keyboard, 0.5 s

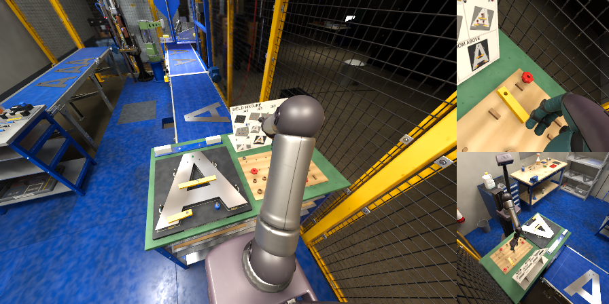R 283 620 619, 0 100 0, 91 0 41, 42, tips 15 18 124, 24 76 125, 6 76 125, -10 40 66, -21 40 59. Base. Camera 764, 0 72 69, 100 0 0

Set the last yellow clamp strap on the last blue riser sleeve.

> d80 f33 w55 e13 j1
